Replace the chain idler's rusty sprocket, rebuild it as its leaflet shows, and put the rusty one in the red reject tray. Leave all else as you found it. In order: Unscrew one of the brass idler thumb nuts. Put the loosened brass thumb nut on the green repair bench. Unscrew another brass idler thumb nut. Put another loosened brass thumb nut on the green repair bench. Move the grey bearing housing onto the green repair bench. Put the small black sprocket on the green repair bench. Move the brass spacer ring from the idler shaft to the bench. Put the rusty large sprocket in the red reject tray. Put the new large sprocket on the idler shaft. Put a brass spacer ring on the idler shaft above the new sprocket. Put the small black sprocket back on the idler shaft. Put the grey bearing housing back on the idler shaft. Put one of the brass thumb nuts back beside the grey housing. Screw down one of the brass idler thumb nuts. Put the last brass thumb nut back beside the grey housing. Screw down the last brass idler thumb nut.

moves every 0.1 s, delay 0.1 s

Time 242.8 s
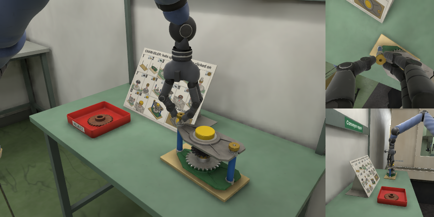C526 R515598444500600500594500467018t500479675i515520677m485519677e491458350

R498503500
R499504499
R499504499
R499504500
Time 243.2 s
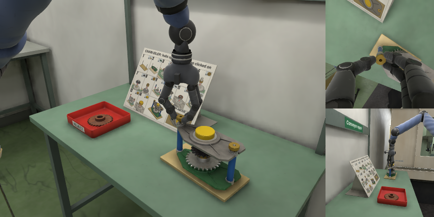C526 R515600444500600500594500467018t500479675i515520677m485519677e492459351

R499497499
R500494499
hold
hold
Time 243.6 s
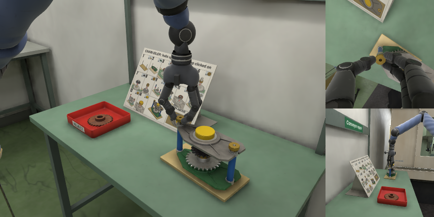C526 R515600444500600500594500467018t500479676i515519677m485519677e493460351

hold
hold
hold
R499499500500505500500t500518493i500485495
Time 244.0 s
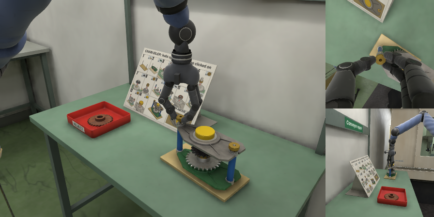C526 R515600444500600500594500467018t500479676i515519677m485519677e492459351

R499499500500513500500
R499498500500524500500t500519492i500485494m500487495
R499498500500535500500
R499499501500542500500
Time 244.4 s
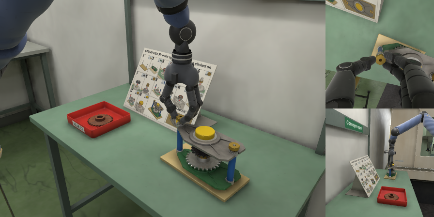C526 R515600444499600500582500443018t500479676i515519677m485519677e493460350

R500499501500546500500
R500498500500547500500
R499498500500547499500
R500499501500547499500
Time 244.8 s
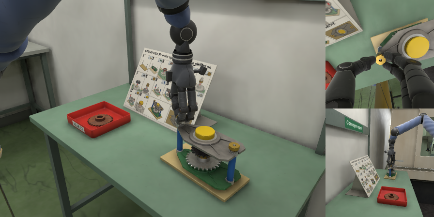C526 R515600444499600500527500404018t500479676i515519677m485519677e495464348

R500499500500548500500
R500499500500548500500
R500499500500547500500
R500499499500547500500
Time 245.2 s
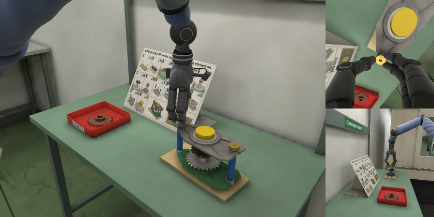C526 R515600445500600501457500410017t500479676i515519677m485519677e497468346

R500499498500548500500
R500499498500547500500e506513497
R500499498499547500500
R500499498499548500500
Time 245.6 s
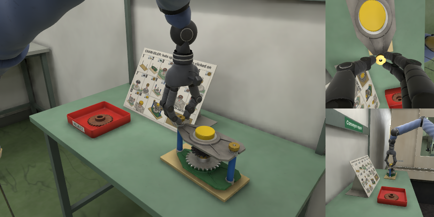C526 R516600444500600501408500461017t500479676i515519677m485519677e498472344

R500498498500548500500
R499498498500547500500
R499498497500547500500
R499499498500548500500
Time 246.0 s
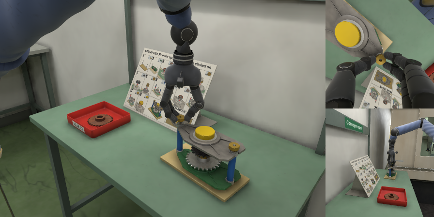C526 R516600444500600501405500531017t500479676i515520677m485519677e500475342

R498499498499547500500
R498499498499547500500
R498499498500547500500t500518493i500484494m500486495
R498499498500548500500
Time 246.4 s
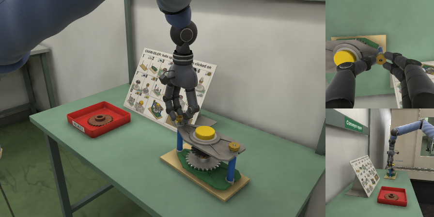C526 R516600444500600500449500586017t500480676i515520677m485519677e501478341

R498498498499547500500e506511499
R498499498499548500500
R497499499500548500500
R497499499500548499500
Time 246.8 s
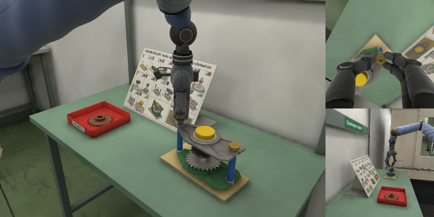C526 R516600444500600500519500598017t500480676i515520678m485519677e502482340

R497498499500547500500
R497498500500547500500
R497498500500544500500e502501503
R497498500500535500500e496487506
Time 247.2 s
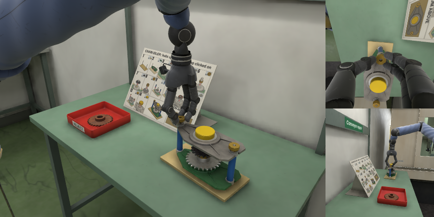C526 R515600444501600500578500563017t500480676i515520678m485519677e503485339

R498498500500524500500
R498498499500511500500
hold
hold
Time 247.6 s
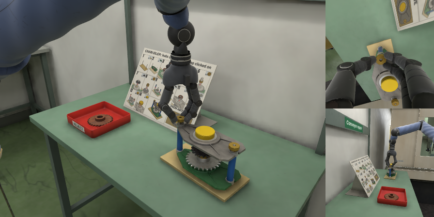C526 R515600444501600500593499537017t500480676i515520678m485519677e502481340

R499498500500497501500t500514494i500486495m500488496
R500498500500492501500t500505498i500495498m500495498
R500498500500482500500t500499500i500501500m500501500
R499498500500471500500t500499500i500502500m500502500
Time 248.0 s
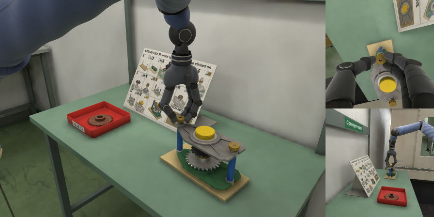C526 R515600444500600500589500545019t500478676i515520678m485519677e502481340

R499499499500461500500t500498500i500503500m500504500
R499499499500456500500t500497500i500504500m500504500
R500499499500454500500t500495500i500505500m500505500
R500499500500453500500i500503500
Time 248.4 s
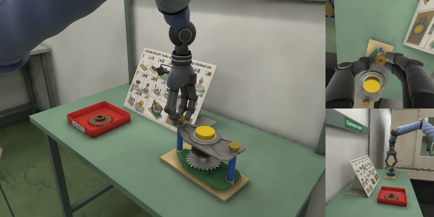C526 R515600444500600500549500587026t500475676i515524678m485524677e501479341

R499499500500452500500
R499499500500453499500
R500498499500453499500
R500498499500454500500
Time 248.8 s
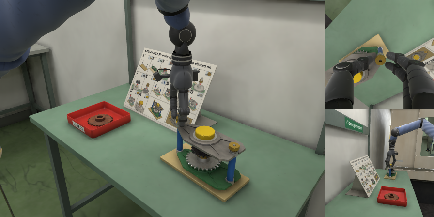C526 R515601444501600500480500598032t500472676i515526678m485527677e500475343

R500498500500453500500
R499499500500454500500
R499499501500453500500
R499499501500453500500
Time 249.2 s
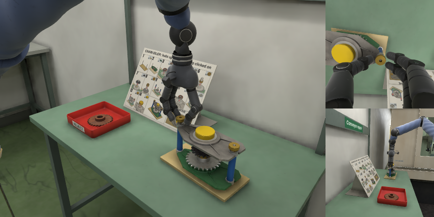C526 R515601444501600500421500562032t500472676i515526678m485527677e498471344

R499499500500454500500
R499499500500454500500
R499499500500453500500
R499498500501453500500
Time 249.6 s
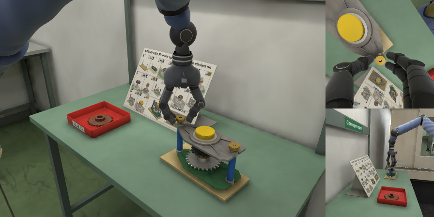C526 R515601444500600500400500496032t500472676i515526678m485527677e497468346

R499498501501453500500
R498499500500452500500
R498499500500451500500
R499499500500451500500
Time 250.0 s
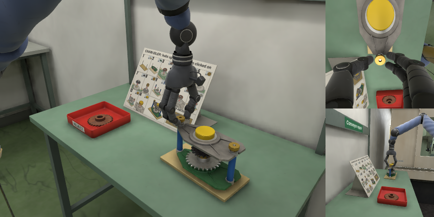C526 R515601444500600500428500430032t500472676i515526678m485527677e495464349

R499499500500451500500
R498499500501451500500
R498499500501451500500
R498498500500452500500
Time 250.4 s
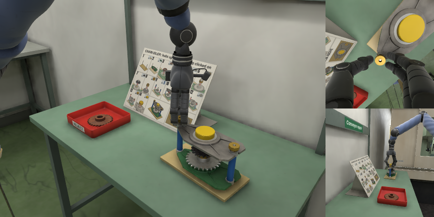C526 R515601444499600500494500400032t500472676i515526678m485527677e493460351

R498498500500452500500
R498498499500451500500
R498498499501451500500
R498499499501452500500
